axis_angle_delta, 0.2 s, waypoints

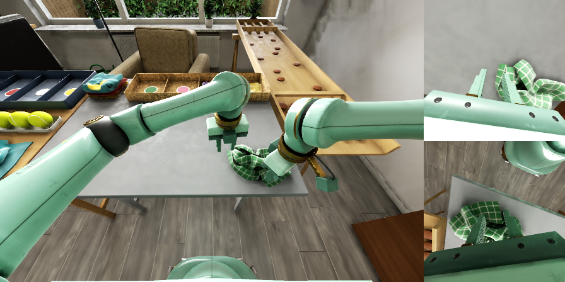R 392 -180 831, 2 -3 -100, -55 83 -3, 37. L 495 -46 820, 1 -3 -100, 12 -99 3, 33. Base. Head 0 52. Camera 216 0 1206, 62 0 -78, 0 -100 0

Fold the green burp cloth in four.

right position: 0.0 0.0 -1.1; rotation: -0.52 -0.85 -0.08 0.5
left position: 0.0 0.1 -1.8; rotation: -0.70 0.11 -0.71 0.8
base: 0.0 0.0 0.0
head: -0.1 0.0
